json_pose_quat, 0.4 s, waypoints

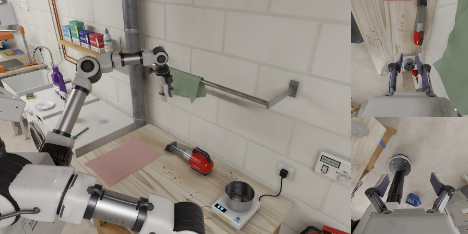R 563 -247 483, 0 0 -100, 0 -100 0, 96. L 500 629 544, 13 13 -98, 71 68 18, 34. Camera 551 -549 1100, -1 87 -50, 100 0 -1
{"right": {"position": [0.563, -0.247, 0.483], "rotation": [0.000, 1.000, 0.000, -0.001], "gripper": 0.096}, "left": {"position": [0.500, 0.629, 0.544], "rotation": [0.034, 0.391, 0.916, 0.086], "gripper": 0.034}}

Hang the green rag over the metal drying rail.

{"right": {"position": [0.564, -0.247, 0.482]}, "left": {"position": [0.471, 0.597, 0.539], "rotation": [0.012, 0.392, 0.919, 0.036]}}
